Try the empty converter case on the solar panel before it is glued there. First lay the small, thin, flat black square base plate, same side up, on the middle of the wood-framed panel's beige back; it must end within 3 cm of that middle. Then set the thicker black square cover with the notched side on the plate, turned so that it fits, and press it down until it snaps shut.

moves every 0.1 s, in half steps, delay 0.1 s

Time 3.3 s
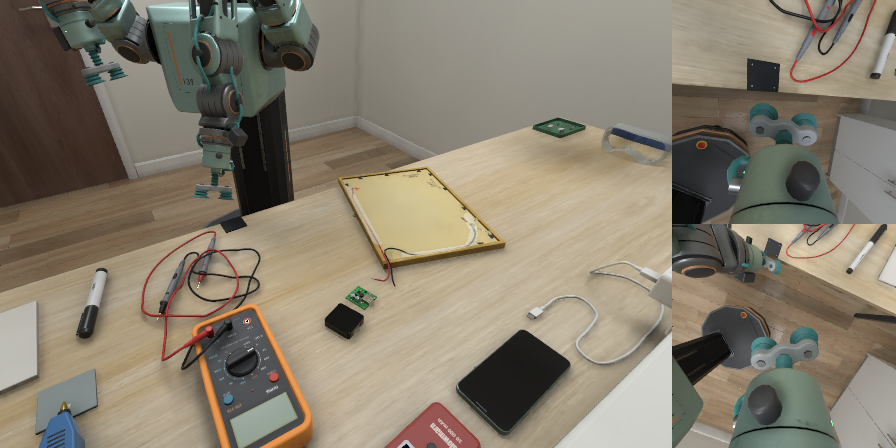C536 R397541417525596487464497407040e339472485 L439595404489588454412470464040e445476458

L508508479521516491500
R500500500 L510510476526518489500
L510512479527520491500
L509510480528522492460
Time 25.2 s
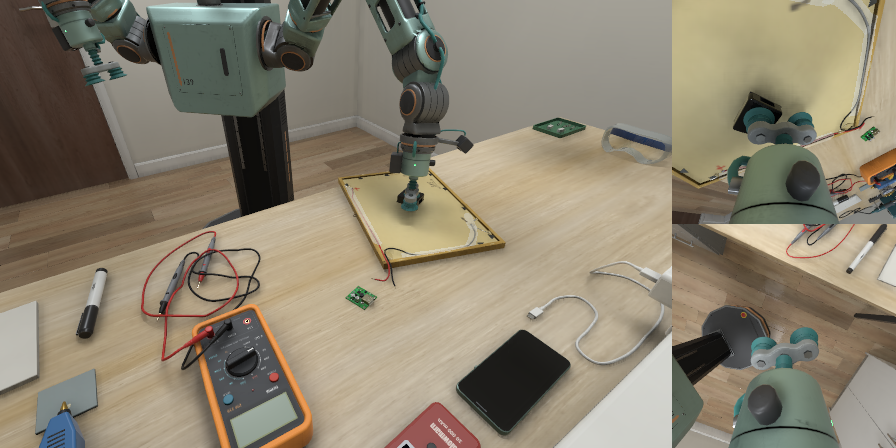C536 R396541417525596487464497407040e339472485 L536597401494597477474476406000e509485451

hold
hold
L500506500
L500514500
L500516500497502503500
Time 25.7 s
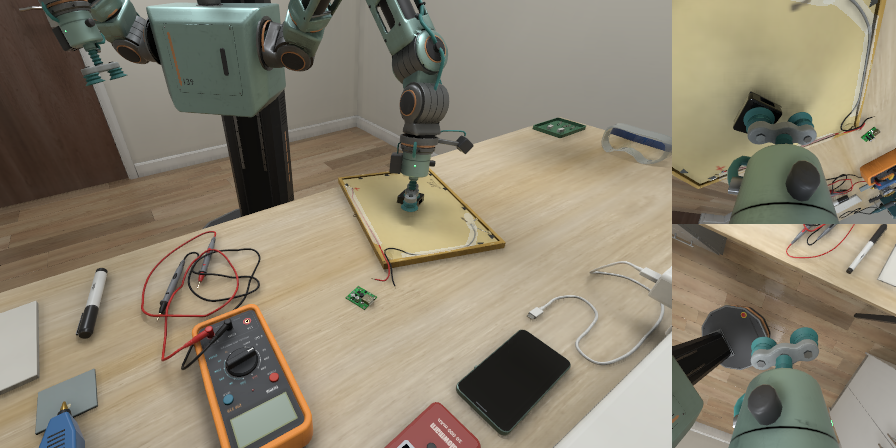C536 R397541417525596487464497407040e339472485 L536598401494597477474476406000e509485451

L500514500
L500508500
L500504500
hold
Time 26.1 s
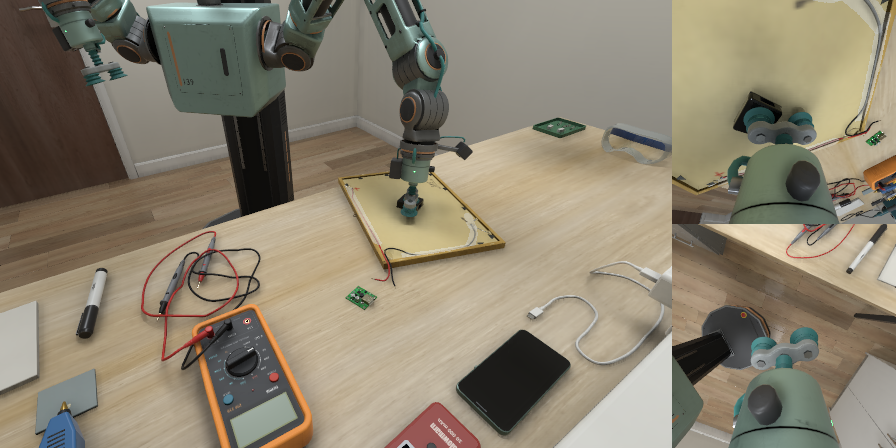C536 R397541417525596487464497407040e339472485 L536601401494597478474477406000e509487450

L500502500500500500530
hold
hold
hold
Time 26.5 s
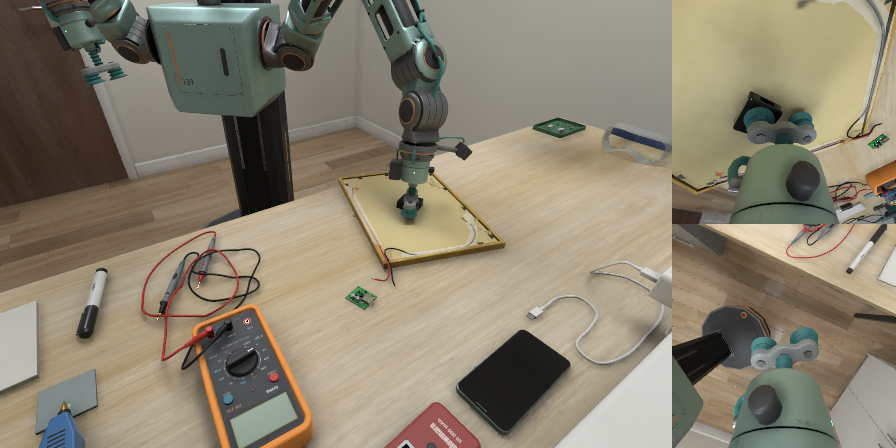C536 R397541417525596487464497407040e339472485 L536601401495598480475480405000e508487449

hold
hold
hold
hold
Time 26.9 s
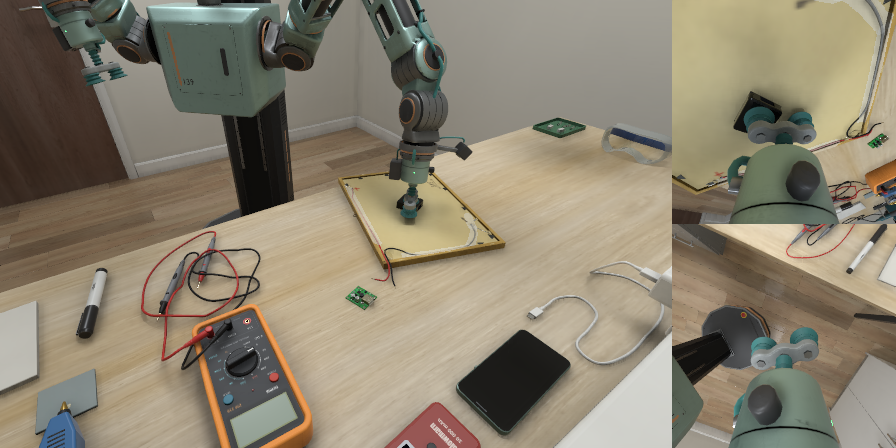C536 R397541417525596487464497407040e339472485 L536601401495598480474479406040e508487449

hold
hold
L500488500
L499472501499500499500
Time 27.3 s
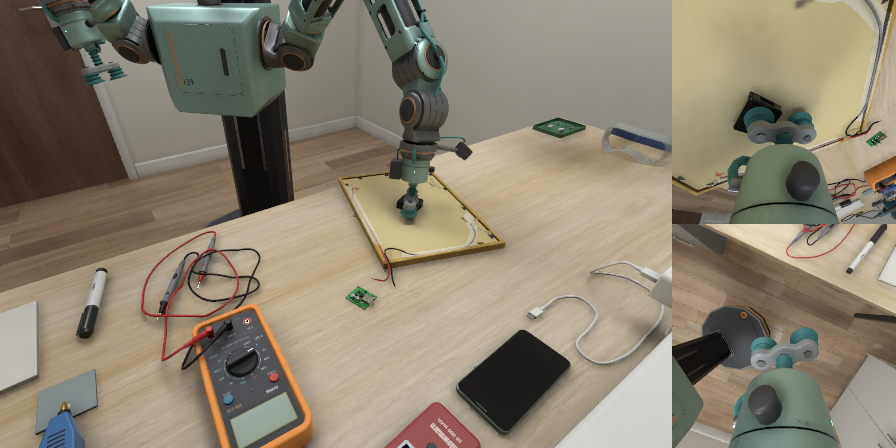C536 R397541417525596487464497407040e339472485 L536600401494597479474478406040e509486450

L496450507492498491500
L491432514485498484500e461442540
L484422524479498478500e446432551
L479424533477496473500e432434553
